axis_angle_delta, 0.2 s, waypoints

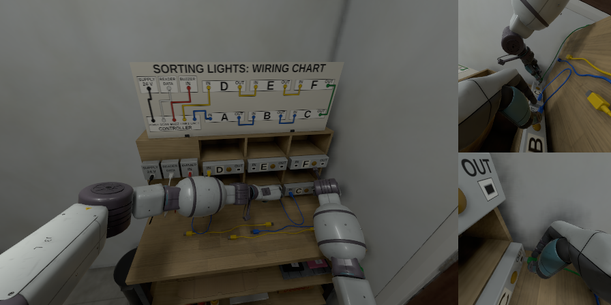R 849 -490 55, 58 12 -80, 9 -99 -8, 2, tips 23 43 153, 24 74 154, 9 56 78. L 798 -227 84, 60 -35 -72, 5 92 -40, 11, tips 22 -36 153, 24 -80 155, 9 -55 93. Base. Head 0 29. Camera 157 -1 695, 88 0 -48, 0 -100 0

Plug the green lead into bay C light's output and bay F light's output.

right position: 0.0 0.0 0.1; gripper: 0.0; thumb: 0.1 1.0 -0.3; index: 0.1 -1.0 -0.3; middle: 0.0 0.0 0.0
left position: 0.0 0.1 0.0; rotation: 0.07 -0.48 0.87 0.2; thumb: 0.0 0.0 0.0; index: 0.0 0.0 0.0; middle: 0.0 0.0 0.0
base: 0.0 0.0 0.0
